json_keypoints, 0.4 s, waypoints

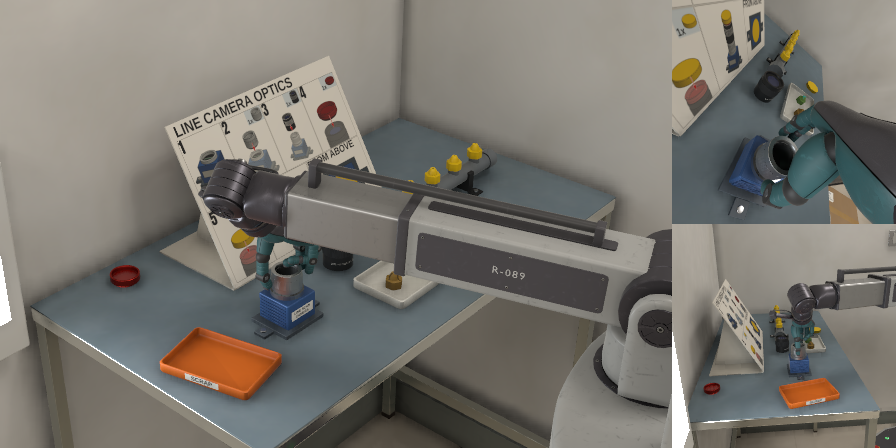R 646 -10 91, 0 0 -100, -33 -94 0, 62, tips 15 9 122, 24 86 123, 7 87 123, -9 31 78, -18 33 69. Camera -174 1270 1079, 43 -75 -51, -87 -50 1
{"arm": {"points": [646.5, -10.0, 211.4, 660.0, 28.5, 91.2, 632.5, -49.3, 91.5], "thumb": [14.9, 8.9, 121.9], "index": [23.9, 85.9, 123.2], "middle": [6.5, 86.8, 123.4], "ring": [-8.6, 30.9, 78.1], "little": [-17.9, 32.6, 69.3]}}

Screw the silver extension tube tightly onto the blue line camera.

{"arm": {"points": [646.1, -9.9, 210.5, 652.6, 30.2, 90.3, 639.2, -51.3, 90.8], "thumb": [14.6, 8.7, 122.0], "index": [24.0, 86.2, 123.2], "middle": [6.5, 87.1, 123.4], "ring": [-8.6, 30.9, 78.0], "little": [-17.7, 32.8, 69.8]}}
